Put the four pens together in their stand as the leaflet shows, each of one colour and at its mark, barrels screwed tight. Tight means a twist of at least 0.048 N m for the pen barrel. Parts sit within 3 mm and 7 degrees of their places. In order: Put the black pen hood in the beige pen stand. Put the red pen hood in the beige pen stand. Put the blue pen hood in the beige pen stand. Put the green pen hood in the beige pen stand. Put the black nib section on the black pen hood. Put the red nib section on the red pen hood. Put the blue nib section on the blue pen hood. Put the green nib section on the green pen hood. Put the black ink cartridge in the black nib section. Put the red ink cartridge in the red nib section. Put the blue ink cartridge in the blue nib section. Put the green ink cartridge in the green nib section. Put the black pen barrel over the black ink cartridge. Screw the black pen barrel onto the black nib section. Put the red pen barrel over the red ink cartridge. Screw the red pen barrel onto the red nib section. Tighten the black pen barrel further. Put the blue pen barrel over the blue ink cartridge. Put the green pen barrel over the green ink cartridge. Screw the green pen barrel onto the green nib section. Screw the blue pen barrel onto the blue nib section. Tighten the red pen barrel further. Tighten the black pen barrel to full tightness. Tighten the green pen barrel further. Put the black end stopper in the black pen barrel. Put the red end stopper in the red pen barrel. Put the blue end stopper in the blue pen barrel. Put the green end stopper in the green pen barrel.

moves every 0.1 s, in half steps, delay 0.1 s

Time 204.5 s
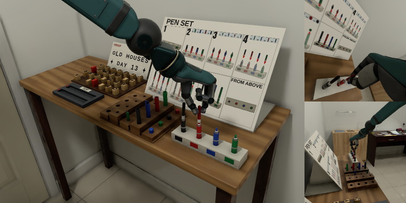C529 R527583391508600498599492515000t516535624i516554626m507545562e423481377

R500502500t501512496i502488495
R500504500t501513496i502487495
R500504500
R500504500
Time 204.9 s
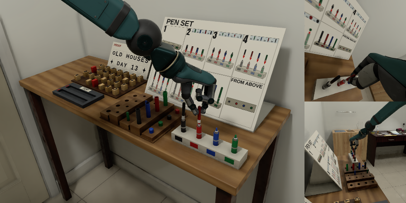C529 R527584391508600498599492515000t516536624i516553625m507545562e423482377

R500506500
hold
R502508499
R502510499
hold
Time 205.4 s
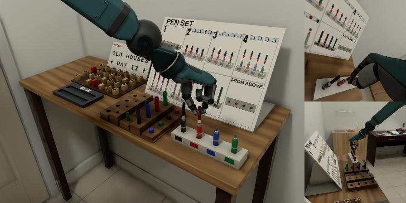C529 R527584391508600498599492514000t515536624i516554626m507545562e424482377

R499508498
hold
hold
R500508500
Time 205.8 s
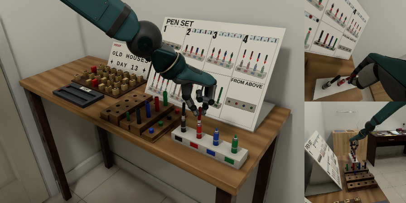C529 R527584391508600498599492514000t515536624i516554626m507545562e424482377

hold
R500500500500500500500
hold
hold
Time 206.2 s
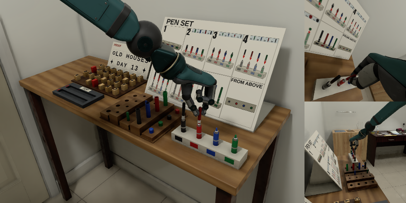C529 R527584391508600498599492514000t515536624i516554626m507545562e423482377

hold
hold
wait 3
R500502500497496499500
R501502502496494497500
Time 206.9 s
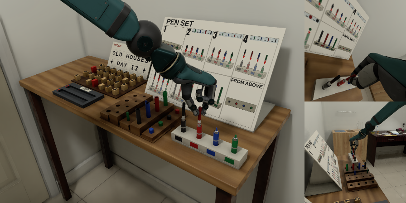C529 R527584391508600497599492515000t515536624i516554626m507545562e424482377

R499502503494494496500
R498502501494492496500
R498502501494492496500
R499502503496494495500
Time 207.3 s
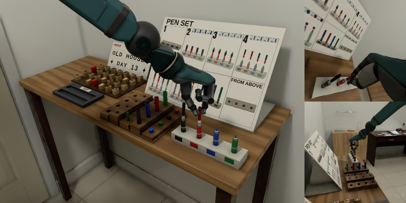C529 R527584391511599494597490520000t515536624i516554626m507545562e423482377

R501502502496496497500
R500502500
hold
hold
hold
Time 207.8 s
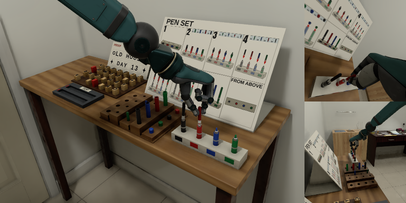C529 R527584391513599492597489523000t515536624i516554626m507545562e423481378

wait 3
R500504500
hold
R500506500
hold
hold
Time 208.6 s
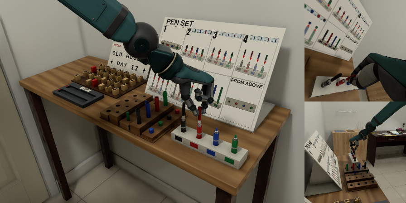C529 R527584391513599492597489523000t515536624i516554626m507545562e423482378

R501508497
hold
R500508500
R498510501
